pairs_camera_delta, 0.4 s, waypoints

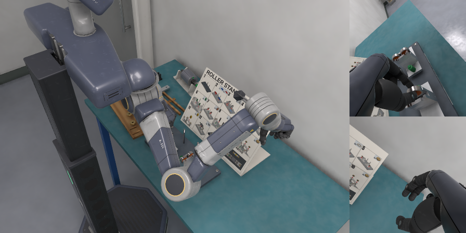R 305 69 1000, 0 70 72, 79 -43 42, 37, tips 15 21 124, 24 73 125, 6 73 125, -10 41 66, -22 39 60. L -48 64 1317, 1 71 70, -63 -54 56, 0, tips 16 -36 125, 17 -56 126, 6 -45 63, -10 -43 56, -22 -42 51. Base. Camera 1130, 0 -70 -71

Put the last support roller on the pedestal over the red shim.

R: position x=+0 y=+0 z=+0 rotation rx=+0.0 ry=+0.0 rz=+0.0 grip=+1 thumb thumb_x=+0 thumb_y=+0 thumb_z=+0 index index_x=+0 index_y=+0 index_z=+0 middle middle_x=+1 middle_y=-1 middle_z=+0 ring ring_x=+0 ring_y=+0 ring_z=+0 little little_x=+0 little_y=+0 little_z=+0 | L: position x=-3 y=+3 z=-1 rotation rx=+2.5 ry=-2.2 rz=+0.0 grip=+1 thumb thumb_x=+3 thumb_y=-12 thumb_z=-4 index index_x=+2 index_y=+13 index_z=-5 middle middle_x=+0 middle_y=+0 middle_z=+0 ring ring_x=+0 ring_y=+0 ring_z=+0 little little_x=+1 little_y=+1 little_z=+1 | base forward=+0 left=+0 turn_left=+0.0
